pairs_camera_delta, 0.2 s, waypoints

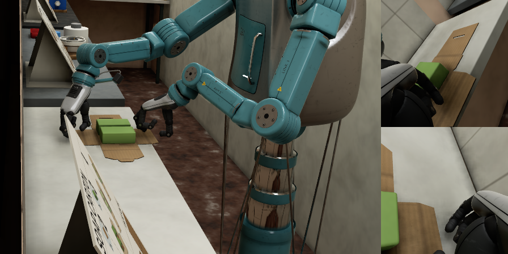R -310 22 1644, -2 92 40, -50 34 -80, 19, tips 16 23 106, 17 69 107, 6 44 74. L -109 23 1695, -17 93 32, 95 24 -18, 24, tips 16 -19 107, 17 -71 108, 6 -43 75. Camera 549, 8 -95 -30

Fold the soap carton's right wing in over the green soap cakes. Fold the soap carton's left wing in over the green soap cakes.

R: position x=+0 y=+3 z=+1 rotation rx=-0.1 ry=+0.3 rz=+0.2 grip=+3 thumb thumb_x=+0 thumb_y=-1 thumb_z=+0 index index_x=-1 index_y=+3 index_z=+0 middle middle_x=+0 middle_y=+0 middle_z=+1 | L: position x=-1 y=+3 z=+1 rotation rx=+0.1 ry=-0.1 rz=+0.0 grip=-3 thumb thumb_x=+1 thumb_y=-3 thumb_z=+0 index index_x=+0 index_y=+0 index_z=+0 middle middle_x=+0 middle_y=+0 middle_z=+0
